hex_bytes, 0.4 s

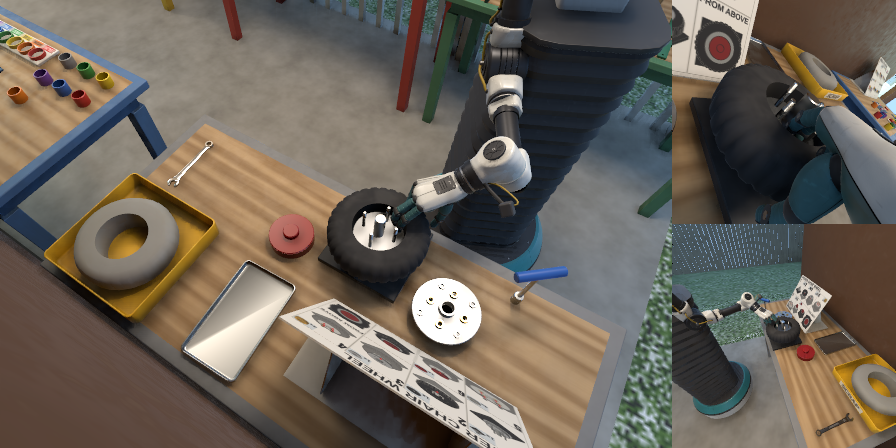R 172 802 476, -26 96 -7, -94 -27 -20, 76, tips 15 1 124, 24 93 125, 6 93 125, -10 40 66, -22 39 60. Base. Camera 887, -1 86 51, 100 1 0

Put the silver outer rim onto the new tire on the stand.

7F68E74E380480C7E5346800800800800800800800800800800800800800800800800800800
